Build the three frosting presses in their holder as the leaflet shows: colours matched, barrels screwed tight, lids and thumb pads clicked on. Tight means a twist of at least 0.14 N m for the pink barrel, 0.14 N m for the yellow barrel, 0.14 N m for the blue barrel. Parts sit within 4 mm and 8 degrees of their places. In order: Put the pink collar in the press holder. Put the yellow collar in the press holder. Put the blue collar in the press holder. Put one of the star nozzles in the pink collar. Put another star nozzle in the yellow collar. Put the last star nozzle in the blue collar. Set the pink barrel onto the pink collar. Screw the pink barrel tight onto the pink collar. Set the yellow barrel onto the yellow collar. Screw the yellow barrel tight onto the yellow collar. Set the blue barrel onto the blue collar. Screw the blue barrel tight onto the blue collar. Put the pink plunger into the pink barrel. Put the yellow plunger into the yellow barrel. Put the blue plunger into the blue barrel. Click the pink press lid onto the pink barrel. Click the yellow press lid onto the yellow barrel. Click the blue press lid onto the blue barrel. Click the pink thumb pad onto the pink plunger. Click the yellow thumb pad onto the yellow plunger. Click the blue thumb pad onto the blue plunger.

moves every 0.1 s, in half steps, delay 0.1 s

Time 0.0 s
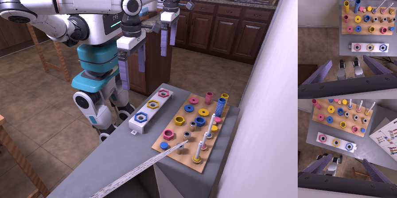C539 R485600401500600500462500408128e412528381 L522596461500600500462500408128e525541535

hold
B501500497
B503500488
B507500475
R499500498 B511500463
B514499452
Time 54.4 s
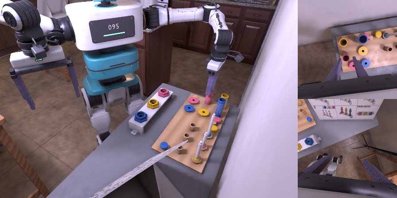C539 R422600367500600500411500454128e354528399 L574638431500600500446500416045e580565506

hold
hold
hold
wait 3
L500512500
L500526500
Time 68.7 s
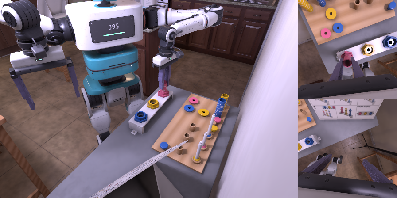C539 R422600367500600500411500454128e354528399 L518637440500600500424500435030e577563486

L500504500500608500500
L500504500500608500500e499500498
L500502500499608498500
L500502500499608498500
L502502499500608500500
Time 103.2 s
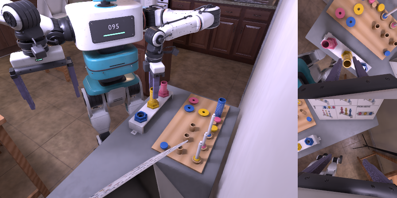C539 R422600367500600500411500454128e354528399 L504632418500600500527500404044e565559461

hold
L500500500500500500464
hold
L500500500500502500500
L500500500500516500500e501494502
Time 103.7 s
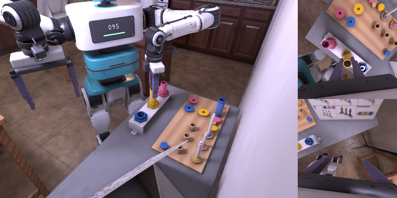C539 R422600367500600500411500454128e354528399 L504632418500600500527500404031e565559461

L500502500500536500500
L499502498497566499500
L500502500497592499500
L502502499500604500500
L502502499500606500500e500504500
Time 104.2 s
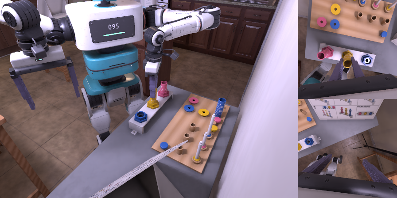C539 R422600367500600500411500454128e354528399 L504632418500600500470500405031e566559461

L500502500500606500500
L500502500500606500500
L500502500500606500500
L501502502499606498500e500502500
L501502502499606498500
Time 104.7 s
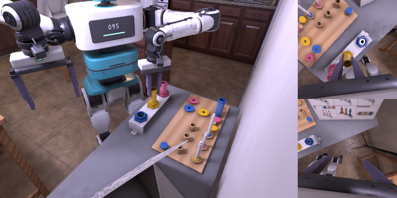C539 R422600367500600500411500454128e354528399 L504632418499600500403499474031e566562461

L503502501501606497500
L503502501501606497500
L503502501501606497500
L503502501501606497500e498502497
L504502500501608497500
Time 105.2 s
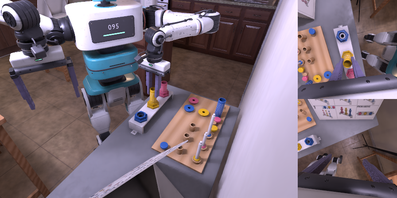C539 R422600367500600500411500454128e354528399 L504632418499600500427499568031e566564461

L504502500499608498500
L504502500499606498500
L504502500498606497500e500496500
L504502500498606497500
L503500498498606497500
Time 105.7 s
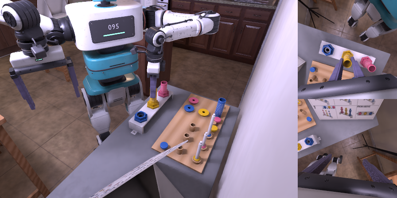C539 R422600367500600500411500454128e354528399 L504632418499600500519500598031e566565461

L503500498499606498500
L503500498499606498500
L503500498499606498500e499502498
L503500498498606497500
L503500498497606499500
